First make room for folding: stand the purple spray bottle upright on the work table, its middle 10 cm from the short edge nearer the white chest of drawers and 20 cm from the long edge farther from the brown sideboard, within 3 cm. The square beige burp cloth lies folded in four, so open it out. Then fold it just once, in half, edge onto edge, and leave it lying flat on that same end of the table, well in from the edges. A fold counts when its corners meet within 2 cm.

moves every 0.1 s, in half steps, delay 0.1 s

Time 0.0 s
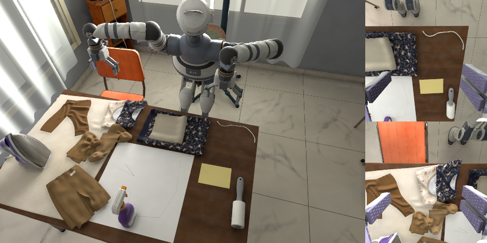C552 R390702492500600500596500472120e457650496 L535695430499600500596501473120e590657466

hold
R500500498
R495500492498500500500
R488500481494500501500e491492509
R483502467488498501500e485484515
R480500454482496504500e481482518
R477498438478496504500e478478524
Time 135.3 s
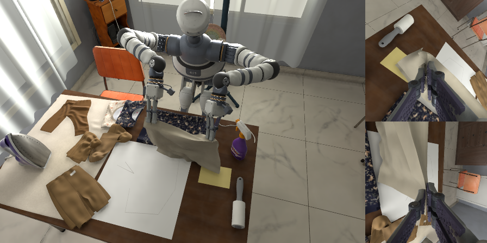C552 R458698404486573433478431431002e426658498 L520706385482575436417453469003e589676455

R481536447486498497500 L483534447490500503500e480528482
R486534449488498497500 L486532449490500503500
R486532449488498499500 L486530449490500503500
R486534451488498501500 L486530451490500503500
R486528459488498499500 L488524459492500503500
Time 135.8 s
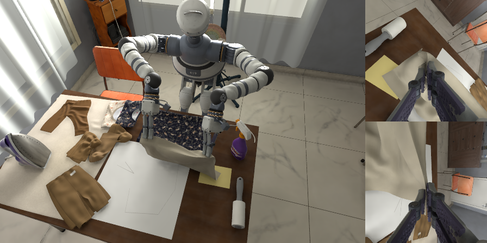C552 R454708390488565425478425438002e426666492 L516715371480570431418449472003e582682450

R489522471492500499500 L491516469494500503500
R495510484 L495508484
hold
R500500500498500500500 L500500500498500500500
hold
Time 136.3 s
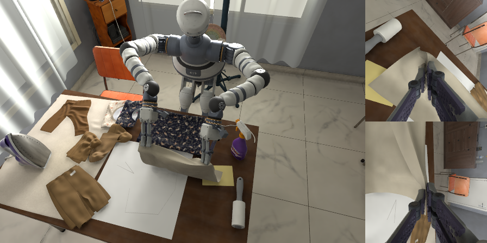C552 R452711384489562422478422441002e428670489 L515718366480567429419448474003e579685449

hold
hold
R500498500
hold
hold
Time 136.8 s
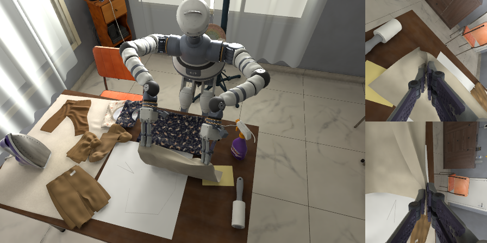C552 R452711384489562422478422442002e427670489 L515718366480567429419448474003e579685449

hold
hold
hold
hold
hold
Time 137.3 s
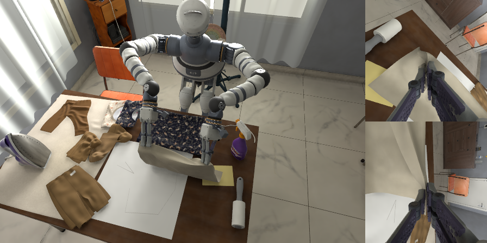C552 R452711384489562422478422442002e427670489 L515718366480567429419448474003e579685449

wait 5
R495518488 L494514482496498496500
R492536475498498498500 L491530463491496493500e465520489
R489546465496498496500e500542482 L488540453489496491500e455526486
R489544465496498496500 L488540453489496491500e453524490
R489546467496498496500 L490542455489494489500e445526491
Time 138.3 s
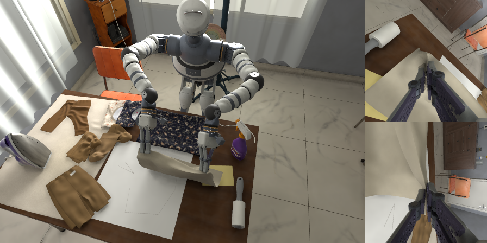C552 R450719379491561421477422442002e428675486 L513725358485565425417451474003e572688447

R489542465494496495500 L488538455489494487500e439530493
R489546463494496495500 L488540455489494487500
R491548467494498495500 L491542461491492487500
R496544482501498494500 L500532480497494488500
R504544500510498495500 L508524503505494488500
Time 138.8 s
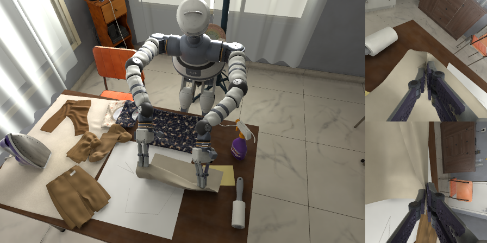C552 R447731370496559419474421444002e432687481 L510736347497560420413459472003e555696446

R510530519520498496500 L518512527517494489500
R515522535530500497500 L524506542527496490500
R518518543534500497500 L527504552533496491500
R522524544534498497500 L527514554536494493500
R520532544532498497500 L523526552538496493500
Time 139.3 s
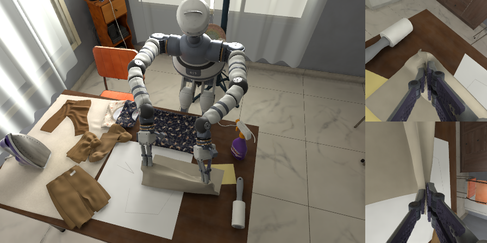C552 R451739377499575434472437428002e434690480 L515739356505574433411473462003e555693446

R516536543530500497500 L522536548536496493500
R515540537526500500500 L520542542532496493500e494520501
R513542531522500500500 L517546537526498496500e496522496
R508538523518500500500 L515544529520498496500
R508532519514500499500 L510536521516498499500
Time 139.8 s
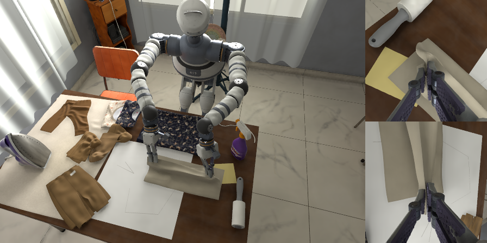C552 R455749387500588453472455415002e438692479 L520749367511589456411488455003e556695446

R505518512 L505520514
hold
L502500500
R498500500502500500500
hold
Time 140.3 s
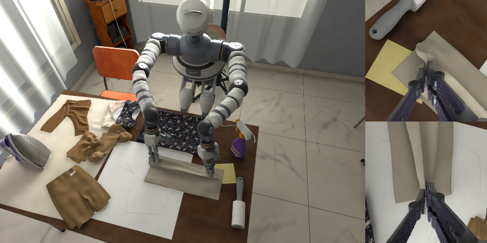C552 R455752389500590457472459413002e439693478 L521752370511591461412491454003e556697446

hold
R500500500
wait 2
R497482492492500501500 L495478492494500499500
R493462485484500501500e473484510 L491456485486500499500
R488452479480500500500 L488442481484500499500
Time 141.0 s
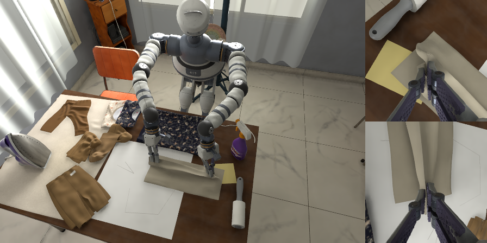C552 R455751388500590456472458414002e439693478 L521751369511591459412490454003e556696446

R490454475478500500500 L488444477482500500500
R489456469476500502500 L485446469478502502500
R487460467474500502500 L483452465472504504500
R485462463472500500500 L481452462468504505500e510494501
R484468459470500501500 L480460460468504507500
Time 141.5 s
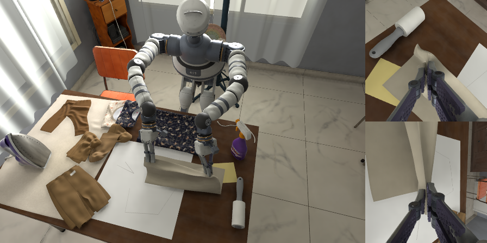C552 R452739381499579438473440424002e433688481 L517736362510581442411481458003e555690446

R482478455468502503500 L480472456471504509500
R480488454466502503500 L480484454473506508500
R482502453466502503500 L480498452473506508500
R484514457466500503500 L480512454473504510500
R489530463470500503500 L482526459478502506500
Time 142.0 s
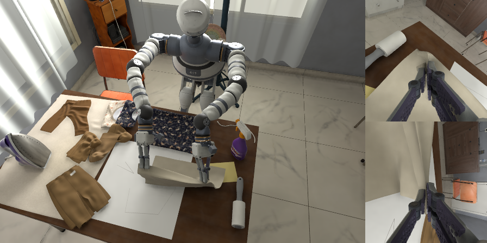C552 R448734369497559419473421444002e433690480 L512730350503564424412465468003e553692446

R491538469476500502500e511560493 L487536469482502500500
R494540476482500502500e512564495 L490538479486500497500
R495538484486500501500e510556497 L493534485490500499500
R497522492e508534499 L497520492494500499500
hold
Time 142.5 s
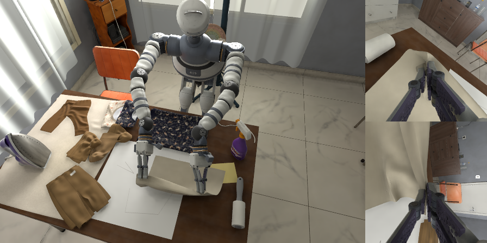C552 R445743362497542409475412460002e435703479 L509738342501552415412460474003e545700447

hold
hold
hold
hold
hold
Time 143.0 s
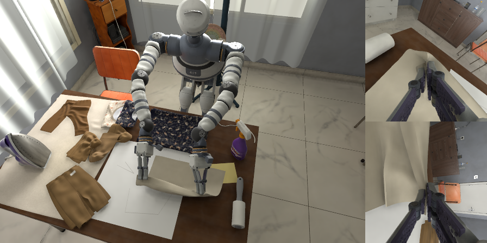C552 R445744362497541409475411461002e436705479 L509739342502552414412460475003e545701447

hold
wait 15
R500480500502502500500 L500492500
R502460502504500500500e492476501 L502482502502500502500
R504450504506500499500e490470503 L504478504504500502500
R504452504508500499500e496470500 L504480504504500502500
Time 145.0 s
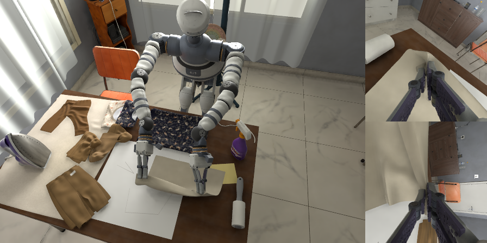C552 R446740362496542409475412460002e435702479 L509737342501552415412460474003e546700447

R502456502506500499500 L502484504504500500500
R502460502504500500500 L502482504
R500478502
R502492500502500500500
hold
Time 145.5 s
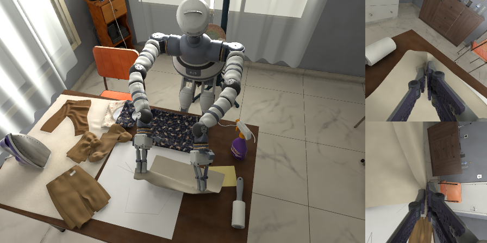C552 R446729363496546411474414456002e435696479 L510733343501554416412461473003e548697447

hold
hold
hold
hold
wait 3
R500520502 L502510500
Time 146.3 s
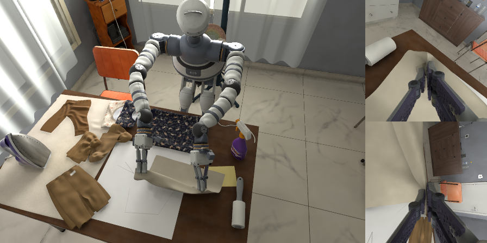C552 R446730363496547412474414456002e435696479 L510733343501554416412461473003e547697447

R502538504 L502520502
R504546506 L504526504500498498500
R507544509502500498500 L507526509502498498500
R510542519512500499500 L512526521512498497500
R513536529522500500500 L517524533522496494500e516498499
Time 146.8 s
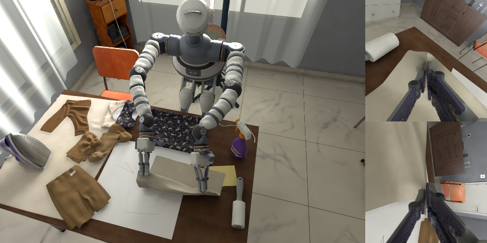C552 R448740364497548413473415454002e434699479 L511739345503555417412462472003e549698446

R515528535528500500500 L517522539528496494500e514496499
R515526537530500497500 L518524543528496494500e512492497
R517528539532500497500 L520526540528496494500e510496499
R517524537530498497500 L519526538526496494500e506500497
R517528535528498498500 L517536537526496494500
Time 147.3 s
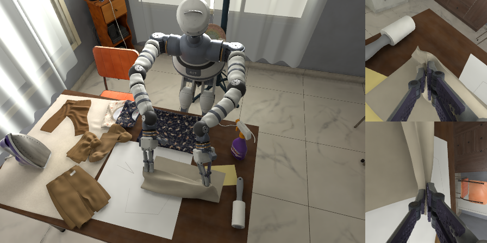C552 R451747373497568427473429435002e434697480 L516745355509572432411475462003e553697446

R515530531526500500500 L515538533522496494500
R512526525520500500500 L510534527518498494500
R510524517514500499500 L510530521514498495500
R505514510508500499500 L505518512
R502504504504500500500
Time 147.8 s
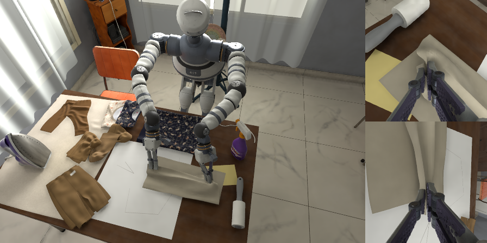C552 R455754380498580440472442423002e437698479 L519754362514582444411485456003e554699446

hold
hold
hold
hold
hold
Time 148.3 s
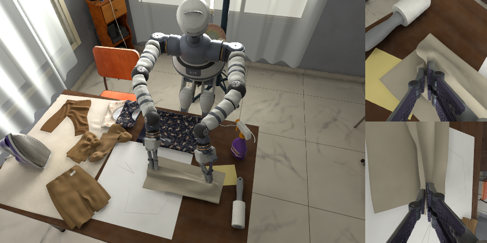C552 R455755380498581441473443423002e437699478 L519754362514582444411485456003e554699446

R500506500502500500500 L502506500504500500500
R500512500 L502510502
R500512496 L500510502
R499510492496500502500 L500508500
R497510490494500501500 L500506500502500498500
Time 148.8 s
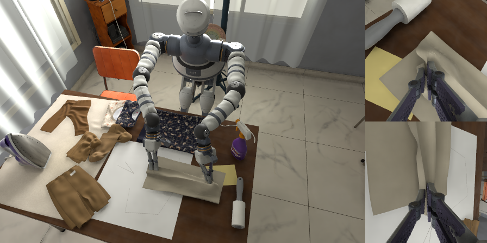C552 R455756380498581442473443422002e439700478 L519756363514583446411486456003e553700446

R495508488494500501500 L500506500
R495506488494500501500 L500504500500500500500
R497506490494500501500 L500504500
R499504494
hold
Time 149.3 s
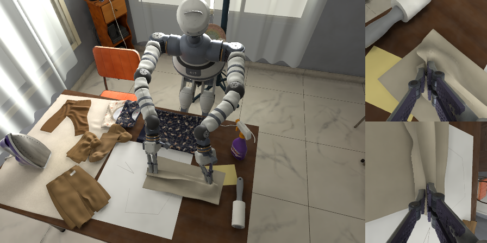C552 R454758377498578437473439425002e440702478 L519757363514583446411487456003e552700446

R500500498
hold
hold
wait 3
R500502500
R500504500
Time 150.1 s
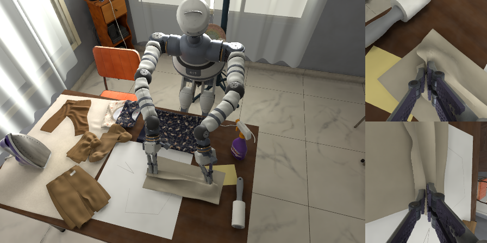C552 R454759377498578437473439425002e440703478 L519757363514583446411487456003e552700446

R500504500
R500504500
hold
R500504500
hold
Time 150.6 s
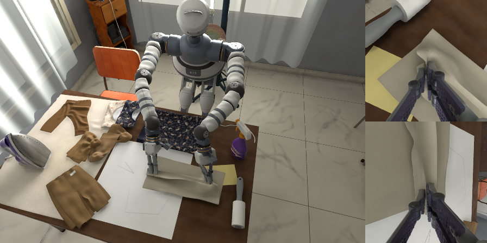C552 R454760377498578437473439425002e441703478 L519757363514583446411487456003e552700446

R500504500
hold
R498504500
R500500500
hold
hold
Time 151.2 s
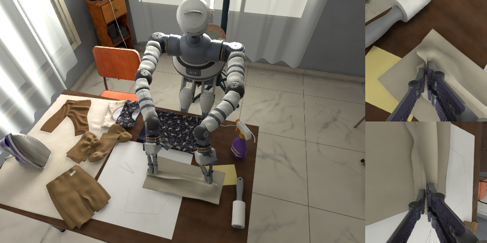C552 R454760377498578437473439426002e441703478 L519757363514583446411487456003e552700446

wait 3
R501500508
R503500516
R504500520
R504500520
R506500520
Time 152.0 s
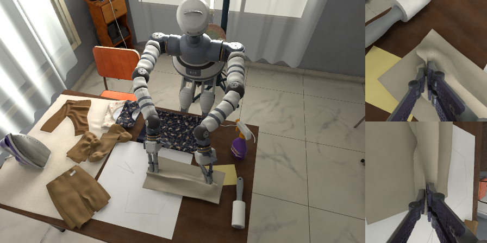C552 R454760379497577437473439426002e437701479 L519757363514583446411487456003e552700446

R506502518
R503502512
hold
hold
R500500500
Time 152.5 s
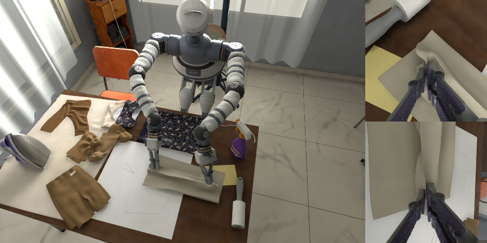C552 R455760383498578437473439426002e433699480 L519757363514583446411487456003e552700446

hold
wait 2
R495492490500500500528
R492486483
R495488486
hold
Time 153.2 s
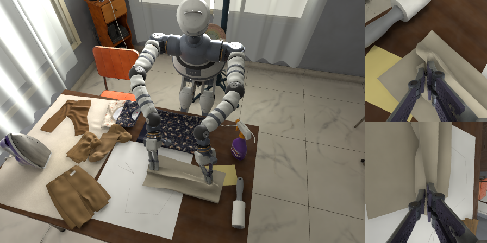C552 R455759381498578437473439425004e434699479 L519757363514583446411487456003e552700446

hold
hold
hold
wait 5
R500496498
R499492494
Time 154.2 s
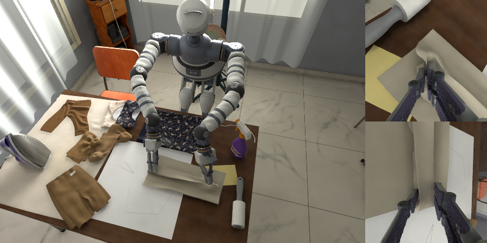C552 R454758380498578437473439426031e435699479 L519757363514583446411487456003e552700446

R499492488
R497498484
R497504488
R498508496
R500506500
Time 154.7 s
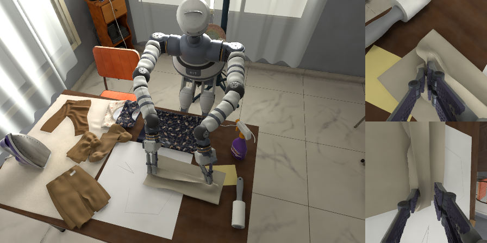C552 R454757378498578437473439425031e439700478 L519757363514583446411487456003e552700446

hold
hold
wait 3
R500502500
hold
R500502500
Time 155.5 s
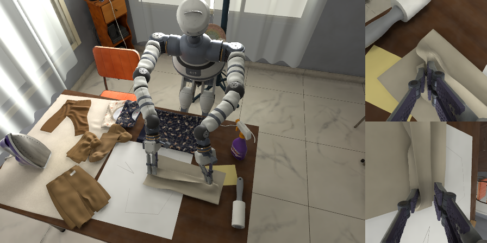C552 R454758378498578437473439426031e439701478 L519757363514583446411487456003e552700446

hold
R500502500
hold
R500502500
hold
